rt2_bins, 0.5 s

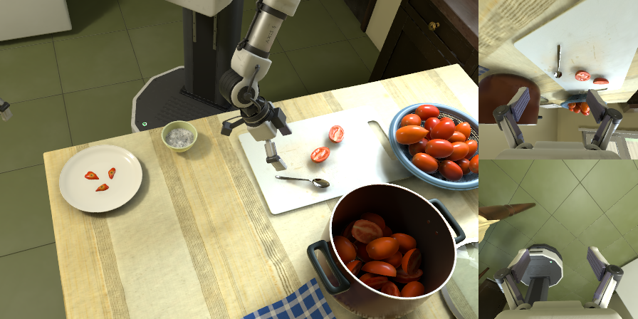R 679 -248 27, 0 0 -100, 0 -100 0, 96. L 498 508 123, -15 55 -82, -96 -27 0, 96. Camera 1168 637 1001, -55 -20 -81, -43 90 7

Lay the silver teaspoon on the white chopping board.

0 128 128 128 128 128 128 0 130 124 136 128 128 128 1
